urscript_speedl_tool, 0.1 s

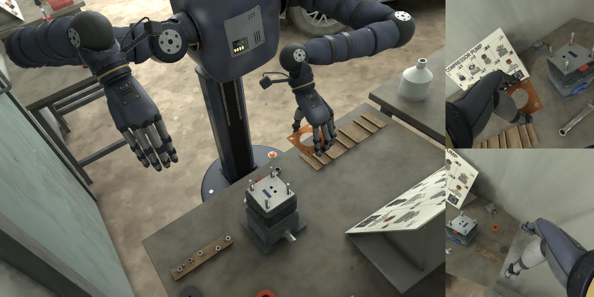R -200 449 444, 0 100 0, 52 0 -85, 96, tips 15 -12 123, 21 106 124, 4 106 125, -13 107 122, -28 104 102. L 121 687 617, -11 99 -8, -52 1 85, 81, tips 14 1 124, 21 -99 126, 4 -92 126, -13 -94 122, -27 -95 107. Base. Camera 894, -12 74 66, 99 16 0

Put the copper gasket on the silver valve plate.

speedl(in_tool([0.000, 0.000, 0.000, 0.00, 0.00, 0.00]), a=5) # right
rq_move(0) # right
set_thumb([0.000, 0.000, 0.000]) # right
set_index([0.000, 0.000, 0.000]) # right
set_middle([0.000, 0.000, 0.000]) # right
set_ring([0.000, 0.000, 0.000]) # right
set_little([0.000, 0.000, 0.000]) # right
speedl(in_tool([0.112, -0.031, -0.074, 0.00, 0.00, 0.00]), a=5) # left
rq_move(80) # left
set_thumb([0.000, 0.000, 0.000]) # left
set_index([0.000, 0.000, 0.000]) # left
set_middle([0.000, 0.000, 0.000]) # left
set_ring([0.000, 0.000, 0.000]) # left
set_little([0.000, 0.000, 0.000]) # left
set_base([0.000, 0.000, 0.00])
